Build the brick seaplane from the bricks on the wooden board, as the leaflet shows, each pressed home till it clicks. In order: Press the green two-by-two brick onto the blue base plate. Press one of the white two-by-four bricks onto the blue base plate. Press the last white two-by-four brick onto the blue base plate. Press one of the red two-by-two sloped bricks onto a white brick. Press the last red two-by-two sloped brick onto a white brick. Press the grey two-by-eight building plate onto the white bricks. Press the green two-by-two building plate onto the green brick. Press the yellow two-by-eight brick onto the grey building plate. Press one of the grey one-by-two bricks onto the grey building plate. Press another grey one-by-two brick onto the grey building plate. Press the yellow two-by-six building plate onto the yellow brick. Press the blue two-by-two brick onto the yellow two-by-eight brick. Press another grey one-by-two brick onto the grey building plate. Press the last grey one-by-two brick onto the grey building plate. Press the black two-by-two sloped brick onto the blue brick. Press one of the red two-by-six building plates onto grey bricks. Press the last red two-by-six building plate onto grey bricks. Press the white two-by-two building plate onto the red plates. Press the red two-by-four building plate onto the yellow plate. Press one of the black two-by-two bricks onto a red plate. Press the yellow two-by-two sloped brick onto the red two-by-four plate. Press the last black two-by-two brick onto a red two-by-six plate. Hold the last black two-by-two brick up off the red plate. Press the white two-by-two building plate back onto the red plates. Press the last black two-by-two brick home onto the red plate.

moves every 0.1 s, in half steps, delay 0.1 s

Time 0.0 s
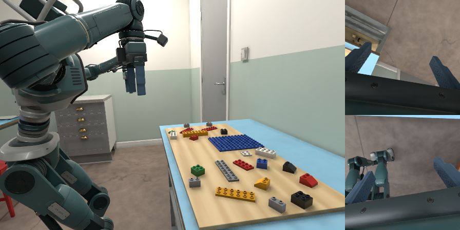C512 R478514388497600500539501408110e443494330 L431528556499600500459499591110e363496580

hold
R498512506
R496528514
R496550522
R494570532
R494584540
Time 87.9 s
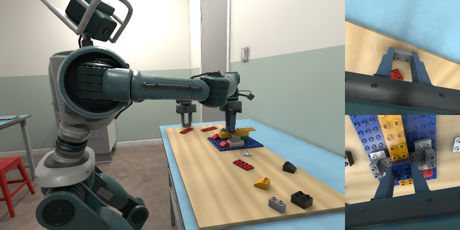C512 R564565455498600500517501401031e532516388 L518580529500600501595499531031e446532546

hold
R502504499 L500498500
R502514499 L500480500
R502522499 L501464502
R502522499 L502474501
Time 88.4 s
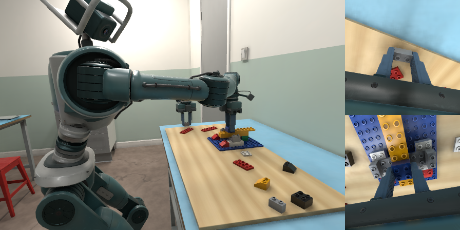C512 R564565456497600500517501401031e531516388 L518576529501600501595499531031e446531546

R502518499 L502492499
hold
hold
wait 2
L503502503
hold
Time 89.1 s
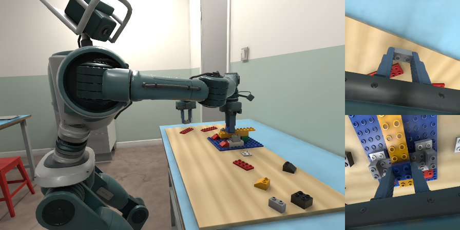C512 R564566456498600500517501401031e531517389 L518574529500600501595499531031e447530546

L504502501
hold
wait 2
R502508499
R501498498500500500514
R501496498500500500512
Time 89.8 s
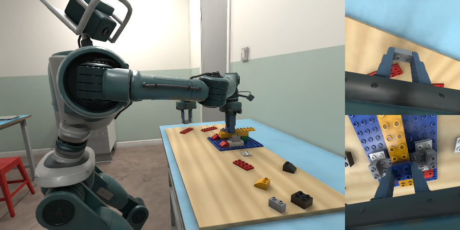C512 R564566456497600500517501401031e531517389 L518575529500600501595499531031e447530546

hold
hold
L501498498
L513492480500502500500
L527484457
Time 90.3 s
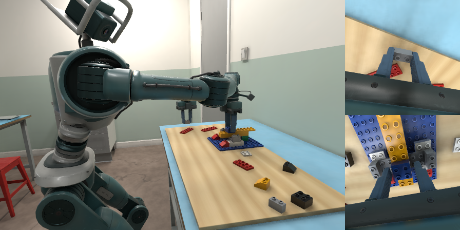C512 R564565455497600500517501401043e531516388 L519574529500600501595499531031e447530546

L545480433500504500500
R500496500 L561476414500506500500
R499474498 L572476401500506500500
R500452492500504500484 L578478393500506500500
R500448456500514500500 L576482395502508499500
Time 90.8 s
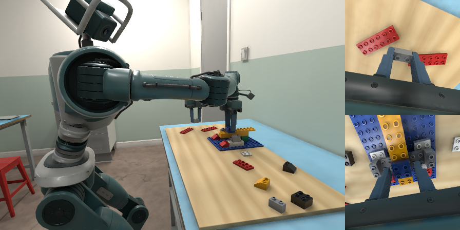C512 R564563455497600500517501401043e532515388 L532569510500600501596500527031e464528535

R502454418500526500500 L575484398501508498500
R499474392500534500500 L576486400499506498500
R495492379500538500500 L574490400499506498500
R495508373501540502500 L562494412499506498500
R494514375501540502500 L545496433499504498500
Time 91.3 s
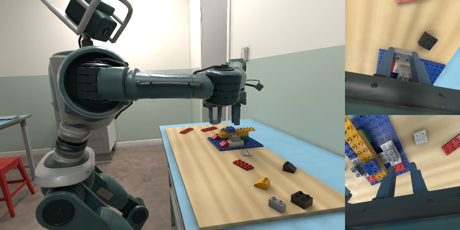C512 R564553433499600501492501400027e533512365 L553565482500600501598500521031e486521508

R492518377499538502500 L530500458499504498500
R493522379499538502500 L518506476
R495522381498538501500
R496524376498540501500
R495524379501538502500 L500500500
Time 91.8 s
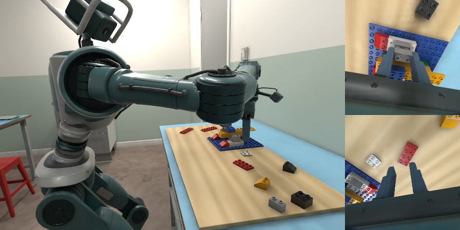C512 R562558398499600502456501410027e524515335 L561565471500600501598499518031e491517493

R495524379501538502500
R495526381500538500500
R496528385500538500500
R497530393498534501500
R496530404498530501500
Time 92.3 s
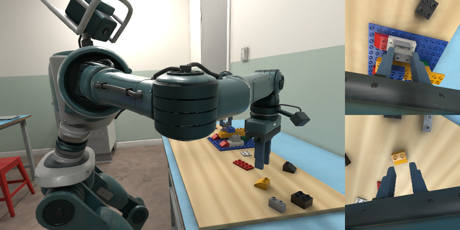C512 R560565365499600503427501432027e506514314 L561565470501600501598499518031e491517494

R498526426500524500500
R502522448500516500500
R503514472
hold
hold
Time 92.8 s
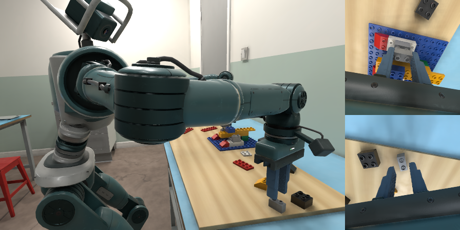C512 R560571347499600503415501447027e498512307 L561565470501600501598499518031e491517494

hold
hold
hold
L499498498
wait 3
R499518498500502500500
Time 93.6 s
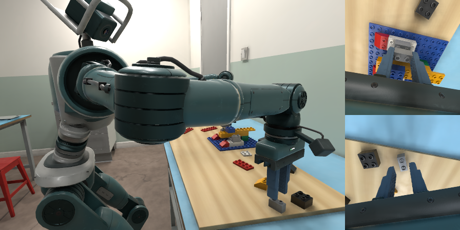C512 R560571347499600503415501447027e498512307 L561565470501600501598499518031e491517494

R501534498 L500502500
R499534498 L501508502
R500524500500500500473 L499512502
L497508505
L496504507
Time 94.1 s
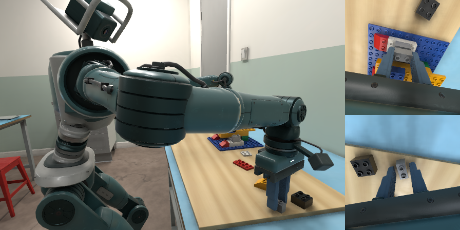C512 R560578347499600503415501448022e498513307 L560566471501600501598499518031e490518494

R500500500 L500504506
L503500503
L499500498
L496500495
L498502499
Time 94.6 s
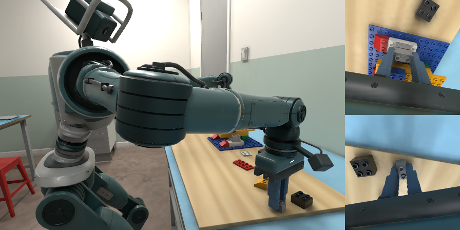C512 R560578347499600503415501448015e498513307 L560566471501600501598499518031e490518495

R500496500 L501504502
R500478500 L503512503
R500462500 L501520502
R499474498 L501516502
R500492500
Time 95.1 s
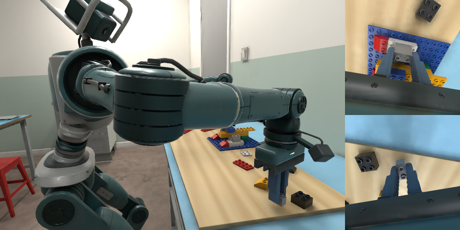C512 R560573347500600503415501448015e498512307 L560567471501600501598499518031e490519495

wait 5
R504502499
hold
hold
R501500502
hold
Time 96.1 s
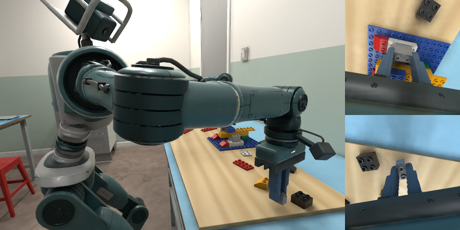C512 R560573347499600503415501448015e498512307 L560567471501600501598499518031e490519495

R502496514500496500500 L501510502
R503488534500488500500 L499502502
R507480562500478500500 L499498502500500500514
R509478589500468500500 L498496501500500500512
R508482610500462500500
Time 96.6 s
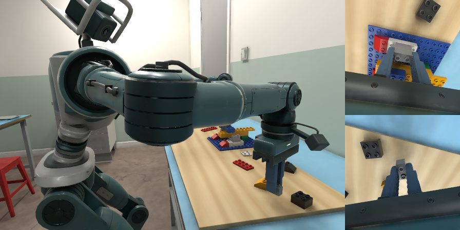C512 R560570354499600503420501440015e501513310 L560567471501600501598499518033e490519495

R508488616500460500500e563512559 L502500499
R509492618500458500500
R507490619500456500500 L500500500
R504490617502456499500 L497486503
R506488617502456499500 L491462507501502502500
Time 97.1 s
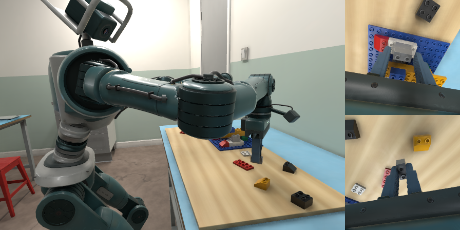C512 R563567386498600502449500414015e518518327 L560567471501600501598499518043e490518495

R506488617500458500500 L474458520500514500500
R504486611499460498500 L446478544500528500500
R502488610499462498500 L422500564500538500500
R501492614502460499500 L409510569500544500500
R502498612502460499500 L405520567501548502500e429520608
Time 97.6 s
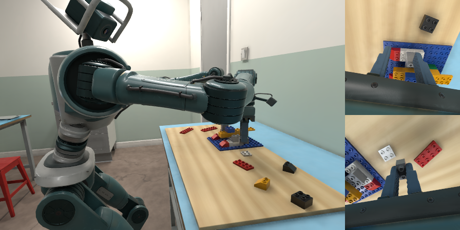C512 R565563418498600501486500401015e530518352 L549560480502600501600499500043e484520512

R504498596500466500500 L403528567499550502500e422514599
R505500576500474500500 L401534568499548502500
R505502548501484498500 L409536561501544502500
R503506526501490498500 L421536551501538502500
R501504510 L442534539499528502500
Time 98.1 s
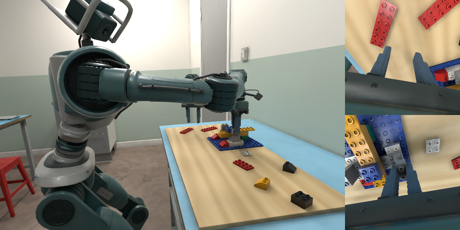C512 R566563441497600500515500401015e533517375 L524567499502600501590498457043e462525538

L462528527501518502500
L483516513501508502500
hold
hold
hold
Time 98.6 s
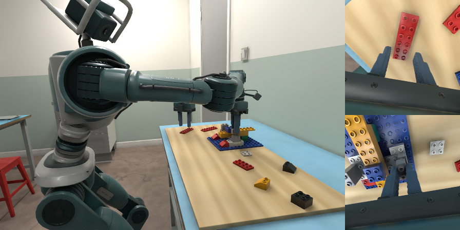C512 R566563443498600500517501401015e533517376 L515573505501600500583499444043e453527544

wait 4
R500506500
R501512498
R503508495
R502504493
R499502496
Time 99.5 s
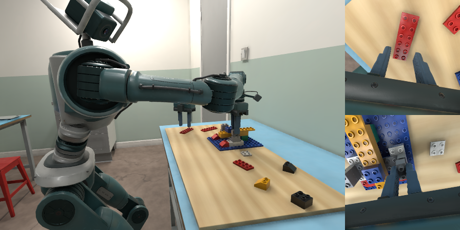C512 R566564442498600501517501401015e533518375 L515573505501600500583499444043e453527544

R498500499
R501500502
R504502505
R503502503
R499504498
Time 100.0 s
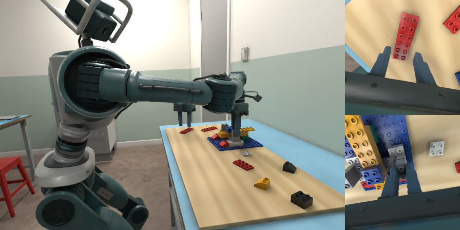C512 R566565442498600500517501401015e533518376 L515573505501600500583499444043e453527544

R499510498
R499518498
hold
hold
hold
